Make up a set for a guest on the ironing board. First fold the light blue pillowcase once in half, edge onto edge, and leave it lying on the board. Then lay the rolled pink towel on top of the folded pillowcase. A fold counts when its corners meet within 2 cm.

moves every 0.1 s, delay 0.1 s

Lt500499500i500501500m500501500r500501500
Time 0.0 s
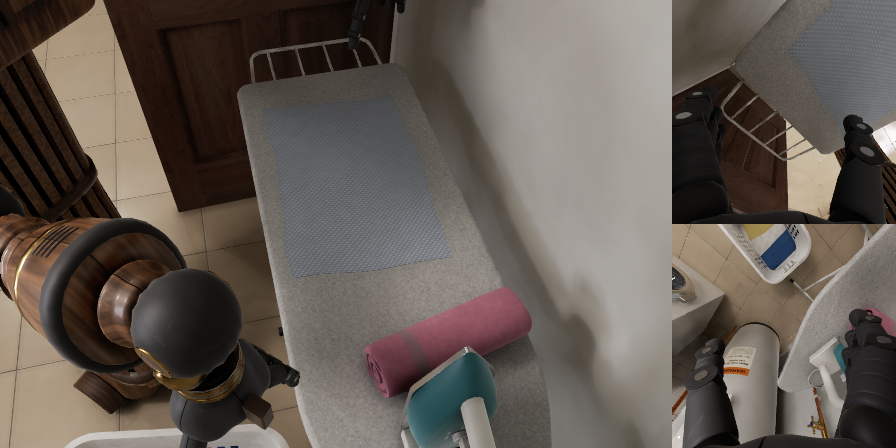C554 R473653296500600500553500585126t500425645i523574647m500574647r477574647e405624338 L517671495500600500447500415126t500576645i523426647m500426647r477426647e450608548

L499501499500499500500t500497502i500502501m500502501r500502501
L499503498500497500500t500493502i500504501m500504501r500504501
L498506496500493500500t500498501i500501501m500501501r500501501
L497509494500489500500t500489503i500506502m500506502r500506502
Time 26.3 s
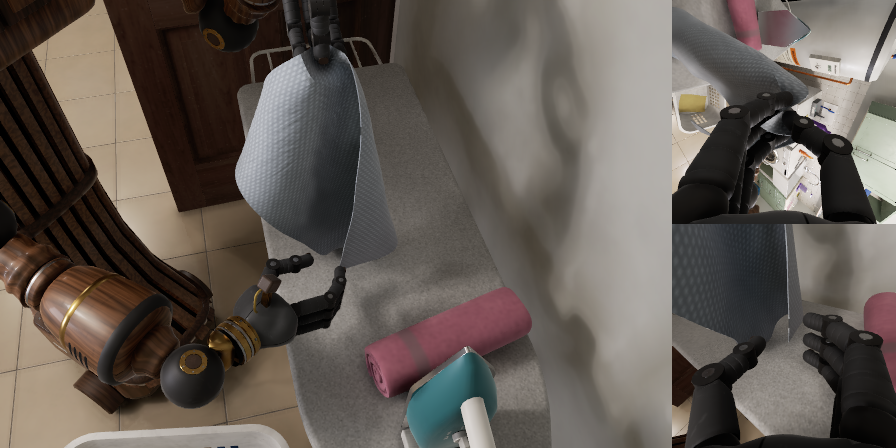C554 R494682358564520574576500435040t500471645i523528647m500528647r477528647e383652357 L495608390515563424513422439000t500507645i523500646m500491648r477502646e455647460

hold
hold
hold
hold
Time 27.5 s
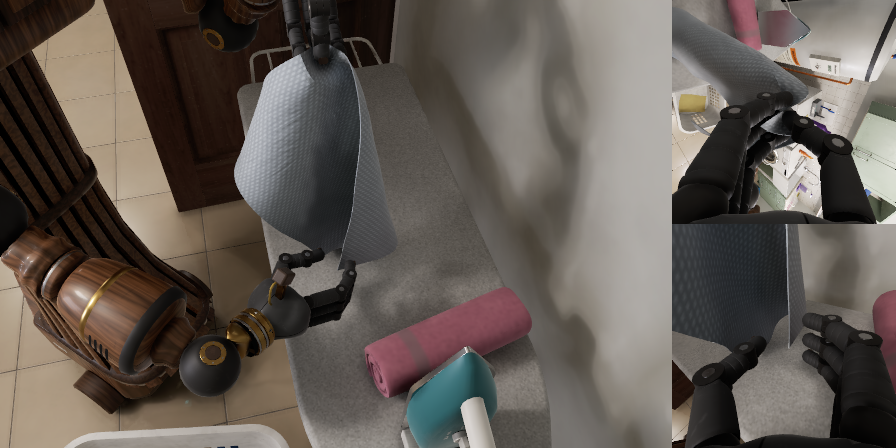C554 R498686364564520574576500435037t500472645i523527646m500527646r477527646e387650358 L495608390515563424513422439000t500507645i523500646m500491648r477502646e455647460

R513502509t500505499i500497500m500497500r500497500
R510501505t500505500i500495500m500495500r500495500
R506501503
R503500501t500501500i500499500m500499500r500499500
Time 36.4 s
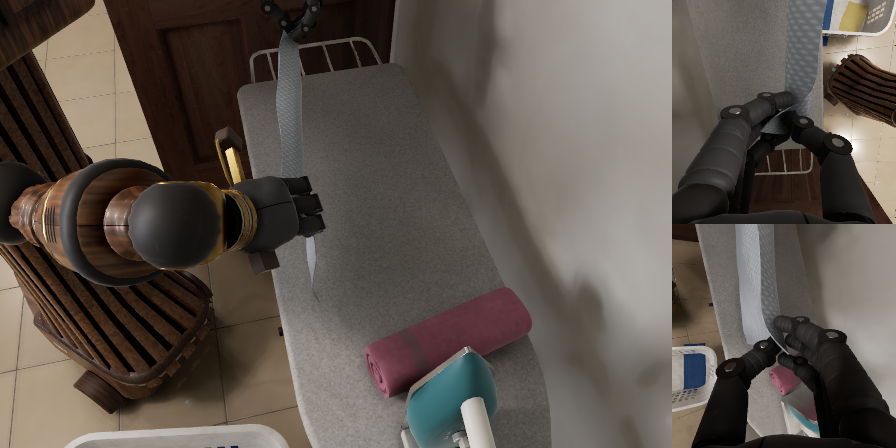C554 R489641355540571559585448505000t500492646i523499645m500509648r477498645e400640358 L483641448509597477400509495000t500507645i523500645m500491648r477502646e453631529

hold
hold
hold
hold
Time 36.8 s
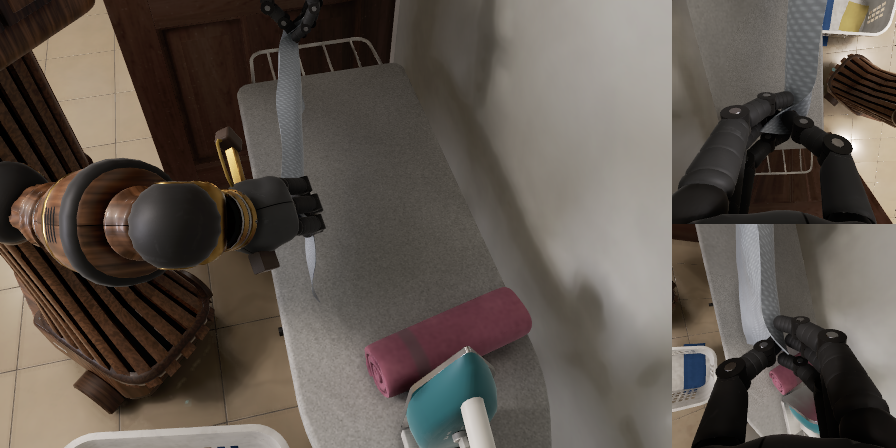C554 R489641355540571559585448505000t500492646i523499645m500509648r477498645e400640358 L483641448509597477400509495000t500507645i523500645m500491648r477502646e453631529

hold
hold
hold
hold
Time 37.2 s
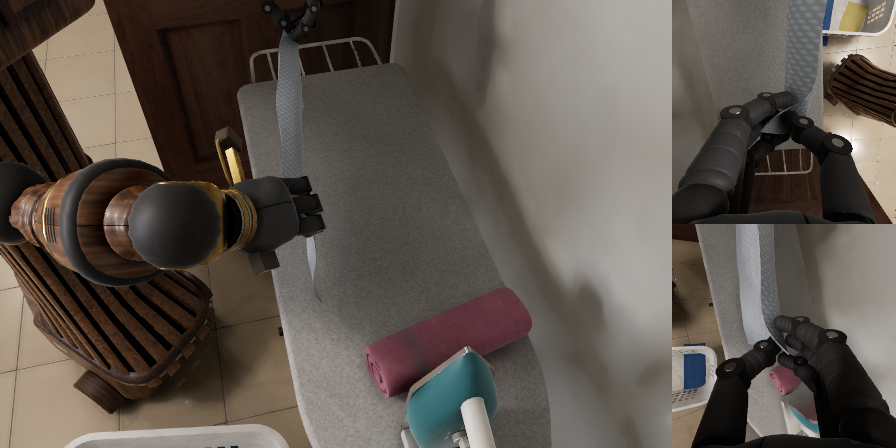C554 R489641355540571559585448505000t500492646i523499645m500509648r477498645e400640358 L483641448509597477400509495000t500507645i523500645m500491648r477502646e453631529

hold
hold
hold
hold
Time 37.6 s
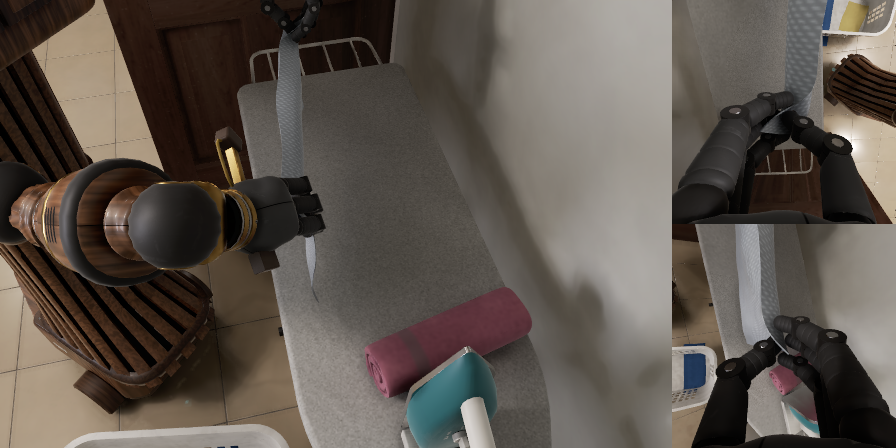C554 R489641355540571559585448505000t500492646i523499645m500509648r477498645e400640358 L483641448509597477400509495000t500507645i523500645m500491648r477502646e453631529

hold
R497504498 L499504499499500499500
R496509497 L500509498499500497500
R499514496 L504514497501500493500
R505518497498501500500 L509518497503499490500
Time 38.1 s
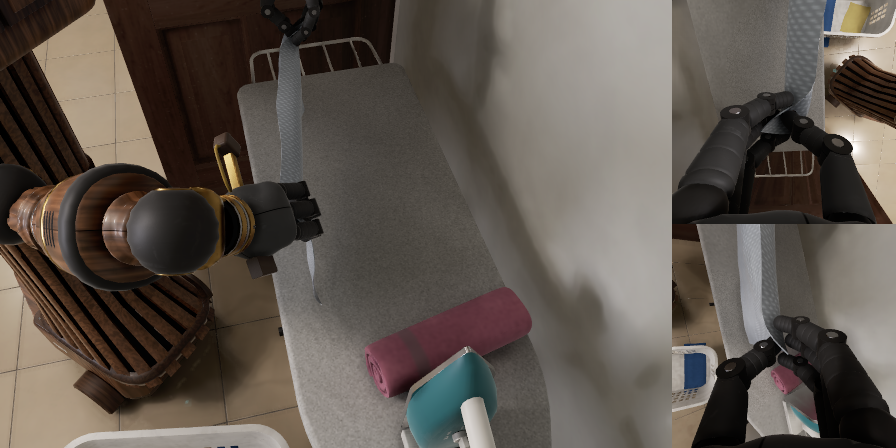C554 R488643355540571559585448505000t500492646i523499645m500509648r477498645e399641358 L484643448511596476401510495000t500507645i523500645m500491648r477502646e451632529

R517521499497502501500 L518521499505498488500
R527522501497502502500 L526522501506498488500
R532522503496502503500 L530523502507498489500
R532522503496502502500 L531524502507498489500
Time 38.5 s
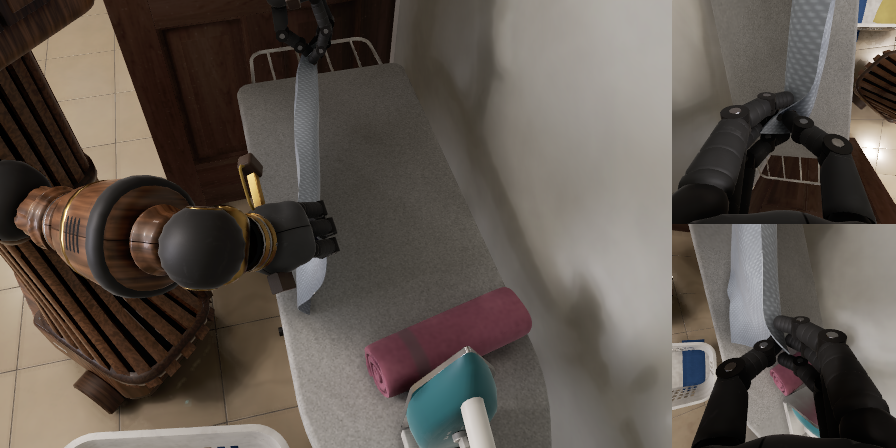C554 R496654354539574555587450505000t500492646i523499645m500509648r477498645e403638360 L493653447529594484404529494000t500507645i523500645m500491648r477502645e440650515

R532523502496502498500 L531524502507498490500
R531524501497503495500 L531525502507498493500
R531524502497503493500 L531525502506498494500
R532524503497502492500 L532525502505498494500
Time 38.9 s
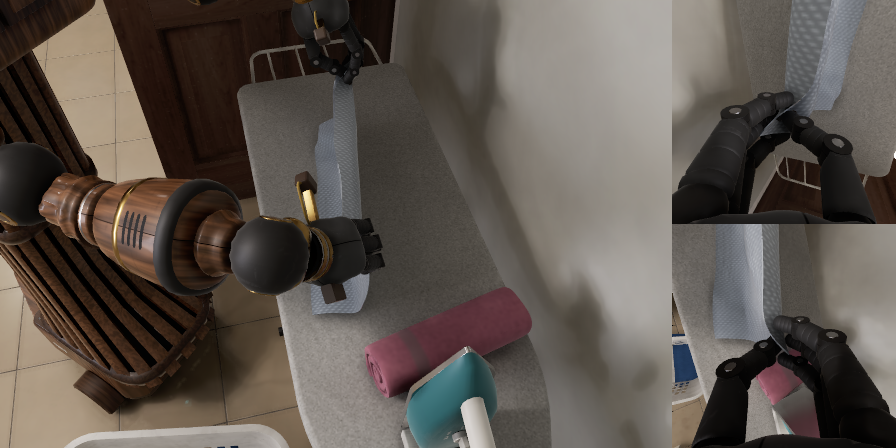C554 R509663355542575551586449505000t500492646i523499645m500509648r477498645e407633360 L505663448540592493408539495000t500507645i523500645m500491648r477502645e435656506

R531524503497502493500 L532524502505497495500
R529523502498503493500 L530523502505498495500
R523518500498502493500 L524518501504499496500
R514512499498502493500 L516512501
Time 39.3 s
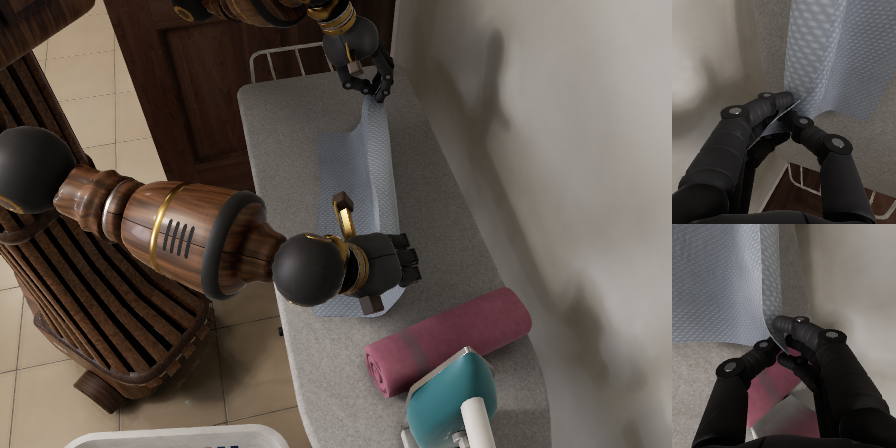C554 R524675356552572546580440505000t500492646i523499645m500509648r477498645e414622357 L520675449546589502412547495000t500507645i523501645m500491648r477502645e433659496

R507506499 L508506501
hold
R500498500500500499500
hold
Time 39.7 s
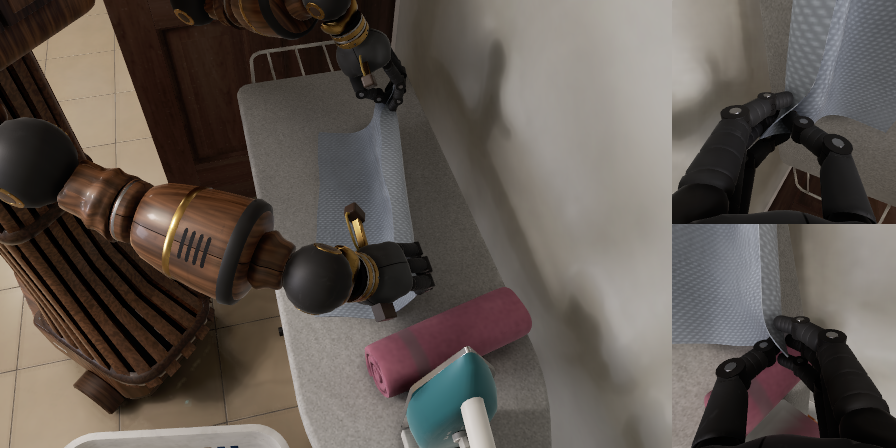C554 R527678356556570545577436504000t500492646i523499645m500509648r477498645e415621357 L524677449548588503412548495000t500507645i523501645m500491648r477502645e433659496

hold
hold
hold
hold
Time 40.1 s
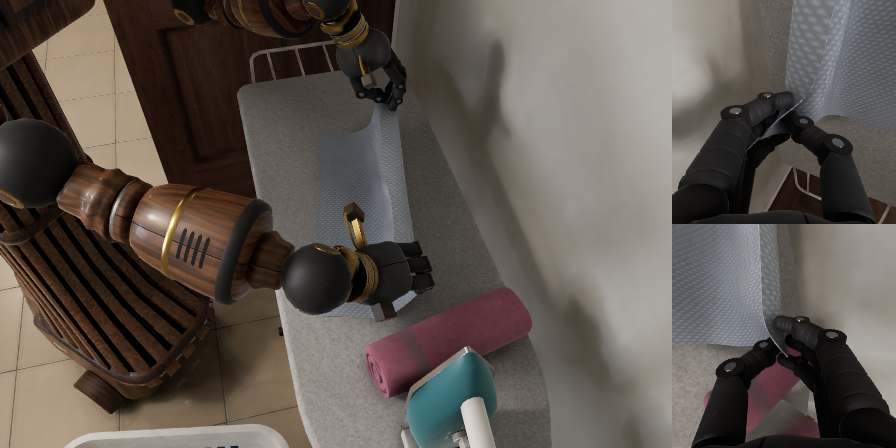C554 R527677356556570545576436504000t500492646i523499645m500509648r477498645e414621357 L524677449548588503412548495000t500507645i523501645m500491648r477502645e433659496

hold
hold
hold
R498501500 L498501500
R491508501501500503500 L491508502499501499500
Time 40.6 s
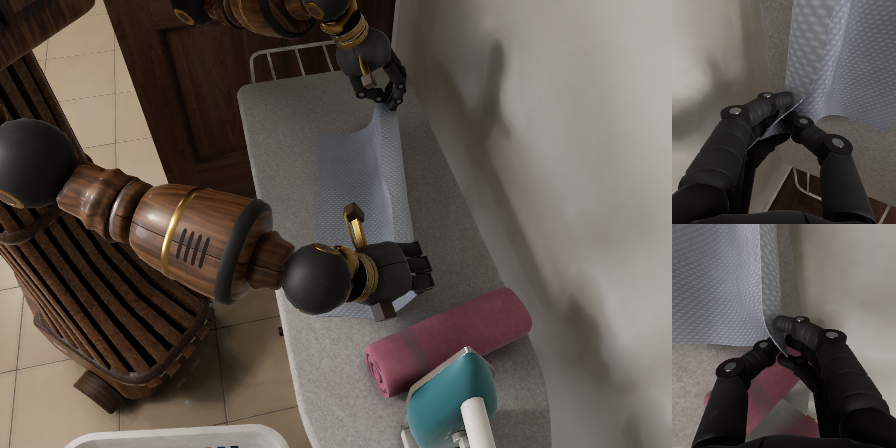C554 R527678356556570545576436505000t500492646i523499645m500509648r477498645e414622357 L523677449548588503412548495000t500507645i523501645m500491648r477502645e433659496

R483515503502500506500 L484516504499503497500
R480516503502500507500 L480520505499504497500
R479518503502499507500 L479520505499504497500
R479518503503499507500 L480520504499504497500
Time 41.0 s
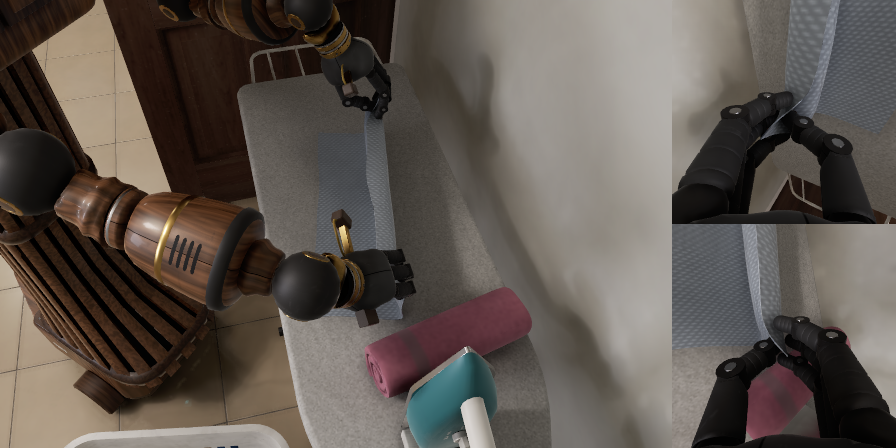C554 R520684357550573547582442503000t500492646i523499645m500509648r477498645e412626358 L517684450551586499414551498000t500507645i523501645m500491648r477502645e425661501

R479518503503499507500 L480520504499504497500
R479518503502500507500 L480519504499504497500
R479516503502500507500 L480517504499504497500
R478515503502499507500 L479516505499504497500
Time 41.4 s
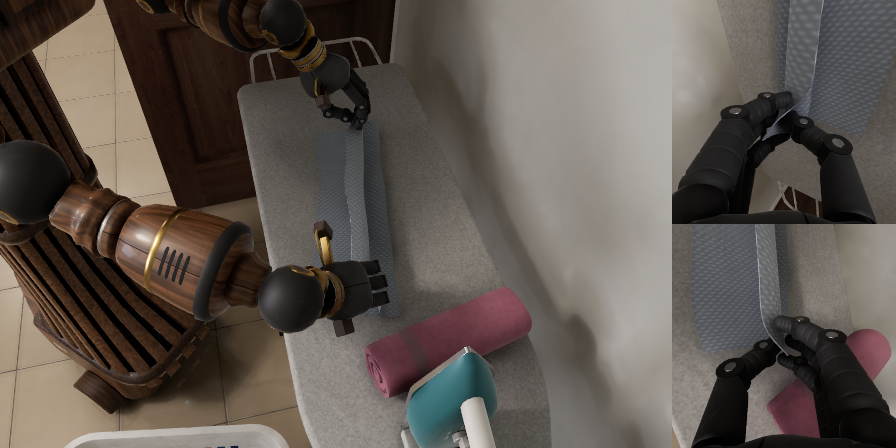C554 R510693359541576550587451501000t500492646i523499645m500509648r477498645e408632359 L508693452555584495416555503000t500507645i523501645m500491648r477502645e413661508

R479515503503499507500 L479517505499504497500
R479515503503499507500 L479517505498504497500
R480515503502500507500 L480516504499504497500
R483512502501500504500 L484514504
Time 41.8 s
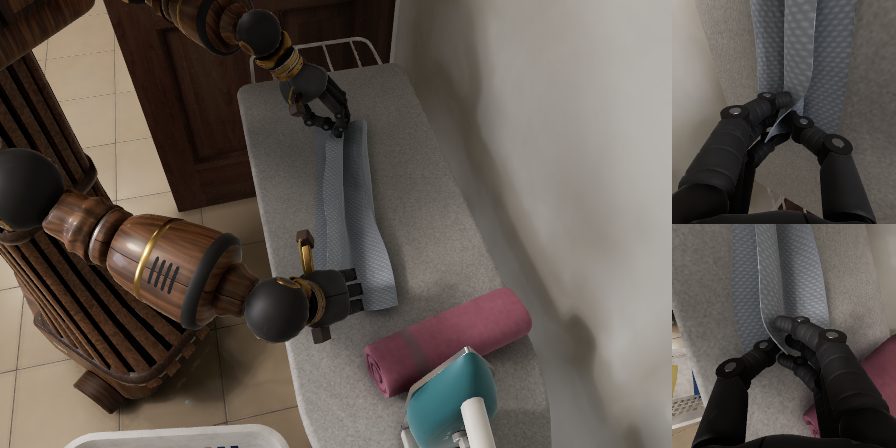C554 R501699360533578554592461501000t500492646i523499645m500509648r477498645e404636360 L499700454558581490419559507000t500507645i523500645m500491648r477502645e401660514

R487509502 L488511503500501499500
R493505501 L493507502
hold
L500502501500500501500
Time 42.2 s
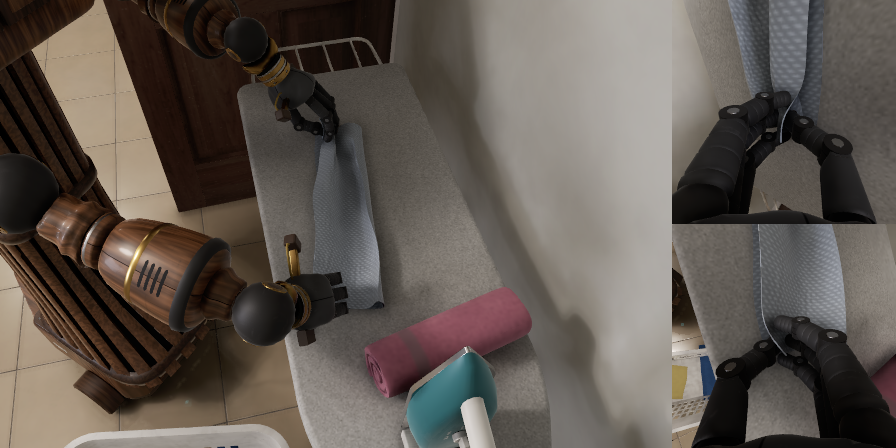C554 R496703361531578554593463500000t500492646i523499645m500509648r477498645e401641362 L495704455559580488421560508000t500507645i523498646m500490648r477502645e394659515

Ri500498499
hold
hold
hold
